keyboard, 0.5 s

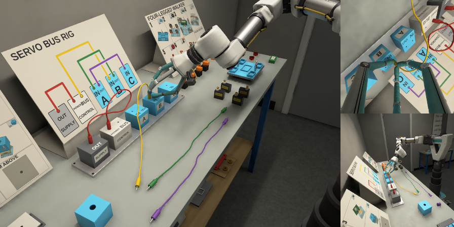R -76 510 865, -72 69 10, -68 -73 10, 9, tips 0 -18 200, 5 2 194, -8 3 196. Base. Camera 610, 0 57 82, 100 1 0

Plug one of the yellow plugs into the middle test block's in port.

> d1 r1 z27 thumb 0 -4 0 index 32 16 13 middle -27 13 9
